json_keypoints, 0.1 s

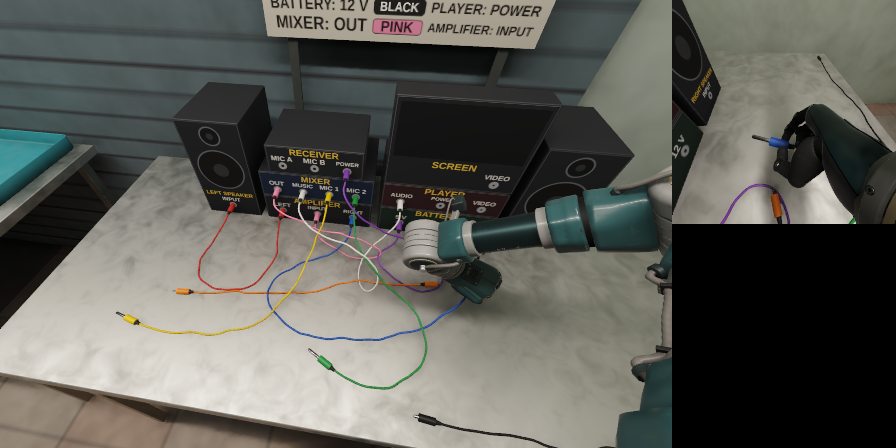R 475 -323 85, 43 -30 -85, -58 -81 -1, 2, tips 18 34 106, 19 57 108, 7 45 63, -10 42 56, -22 42 51. Base. Camera 133 -7 653, 67 -3 -74, -5 -100 0
{"arm": {"points": [423.7, -287.1, 187.7, 481.2, -313.7, 85.2, 468.5, -331.5, 85.0], "thumb": [17.7, 33.8, 106.3], "index": [19.2, 56.8, 108.3], "middle": [6.6, 44.6, 62.7], "ring": [-9.9, 41.6, 56.4], "little": [-21.8, 41.8, 51.1]}, "base": [0.0, 0.0, 0.000]}

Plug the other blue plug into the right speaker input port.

{"arm": {"points": [429.2, -351.3, 195.6, 488.6, -373.3, 93.2, 478.7, -390.7, 93.2], "thumb": [18.7, 42.8, 101.8], "index": [20.2, 47.3, 102.8], "middle": [6.6, 43.9, 63.1], "ring": [-9.9, 42.7, 55.8], "little": [-21.3, 41.4, 51.1]}, "base": [0.2, 0.0, 0.000]}
